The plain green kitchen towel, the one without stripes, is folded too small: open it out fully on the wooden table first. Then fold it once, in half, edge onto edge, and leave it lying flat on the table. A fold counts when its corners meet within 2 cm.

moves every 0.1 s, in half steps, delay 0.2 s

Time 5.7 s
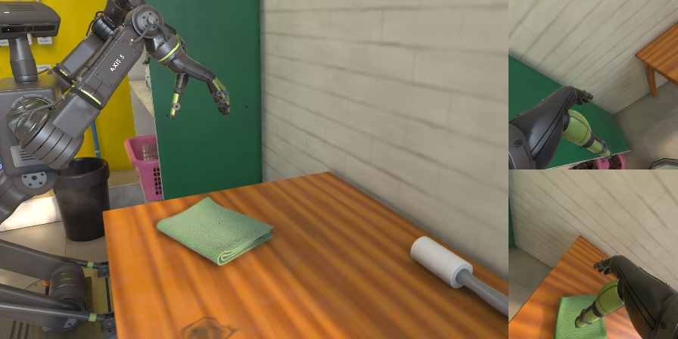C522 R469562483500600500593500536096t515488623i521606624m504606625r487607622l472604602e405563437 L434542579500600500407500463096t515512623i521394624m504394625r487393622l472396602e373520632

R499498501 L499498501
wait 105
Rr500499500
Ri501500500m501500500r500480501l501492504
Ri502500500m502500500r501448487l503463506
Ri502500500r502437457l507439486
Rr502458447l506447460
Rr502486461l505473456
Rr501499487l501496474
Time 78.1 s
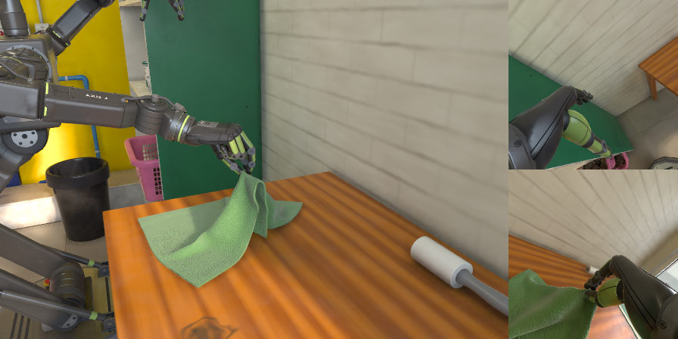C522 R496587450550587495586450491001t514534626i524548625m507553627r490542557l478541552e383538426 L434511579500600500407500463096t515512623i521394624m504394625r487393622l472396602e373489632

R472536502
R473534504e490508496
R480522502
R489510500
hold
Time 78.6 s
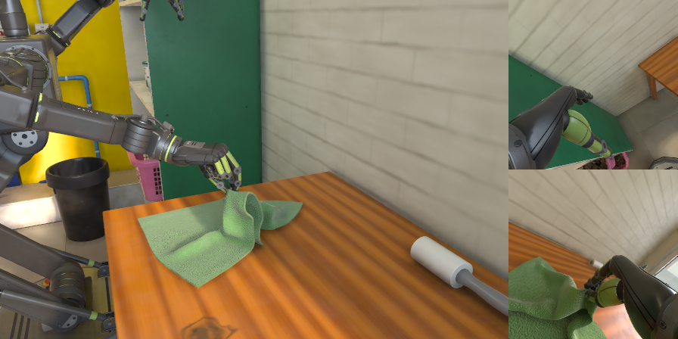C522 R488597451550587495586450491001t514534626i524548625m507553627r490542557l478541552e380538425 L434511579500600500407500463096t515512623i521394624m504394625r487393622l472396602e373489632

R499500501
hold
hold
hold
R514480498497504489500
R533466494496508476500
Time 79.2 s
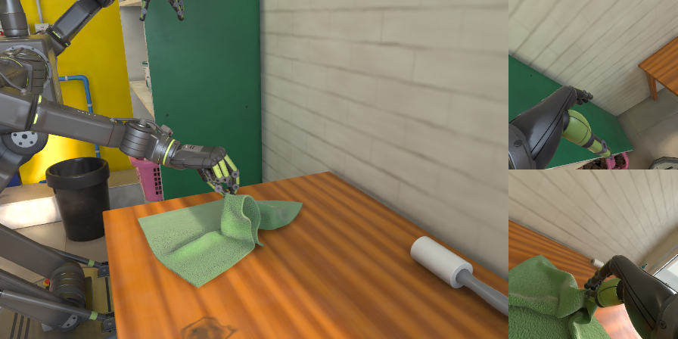C522 R488598450550587495586450491001t514534626i524548625m507553627r490542557l478541552e379539425 L434511579500600500407500463096t515512623i521394624m504394625r487393622l472396602e373489632

R540466492496510473500
R543472493496510473500
R547482491495508474500
R551492490495506477500
R553500489496506479500
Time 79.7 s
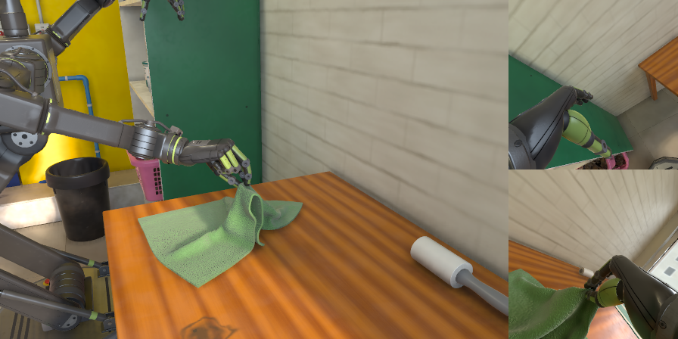C522 R496592448564576489575435487001t514534626i524548625m507553627r490542557l478541552e384541426 L434511579500600500407500463096t515512623i521394624m504394625r487393622l472396602e373489632

R547504488496506479500
R530502494496504487500
R511498497497502494500
hold
hold
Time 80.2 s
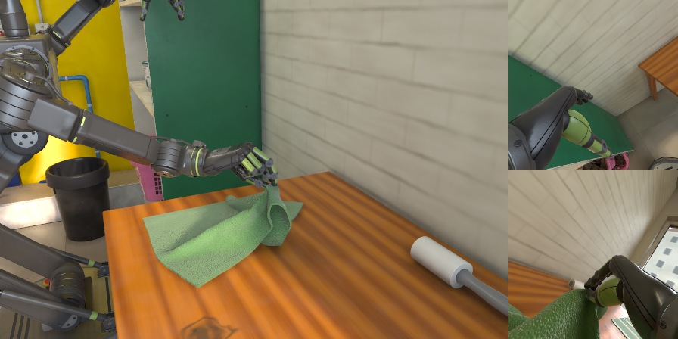C522 R510592445576563483561422486001t514535626i524548625m507553627r490542557l478541552e397544431 L435511579500600500407500463096t515512623i521394624m504394625r487393622l472396602e373489632

hold
hold
hold
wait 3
R484512498501500504500
R472528494503498509500
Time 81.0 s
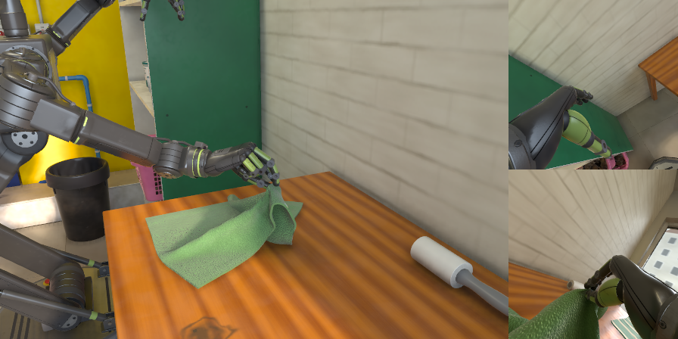C522 R510591445577562482560421486001t514535626i524548625m507553627r490542557l478541552e397544431 L434511579500600500407500463096t515512623i521394624m504394625r487393622l472396602e373489632

R465536489503496511500
R465536489503496511500
R463532491503496511500
R462528492502494514500
R461526491502494517500
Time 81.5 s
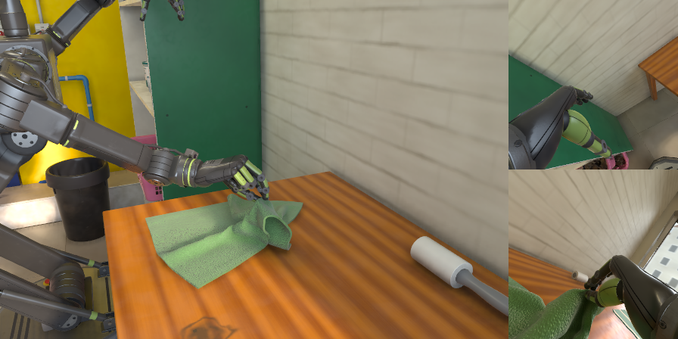C522 R504599443572568485566426486001t514535626i524548625m507553627r490542557l478541552e394544430 L434511579500600500407500463096t515512623i521394624m504394625r487393622l472396602e373489632

R461524491504496516500
R459524489504496516500
R461522491502494514500
R472514494501496510500
R487504498
